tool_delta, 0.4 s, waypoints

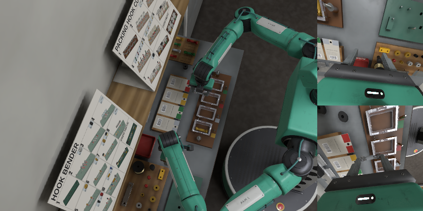R 138 1675 831, 0 100 0, 95 0 -31, 61. L -20 1637 492, 0 100 0, -30 0 -95, 74. Base. Camera 1755, -4 91 41, 100 4 0

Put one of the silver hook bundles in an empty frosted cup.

R430544515500500502498 L500500500 B500500500
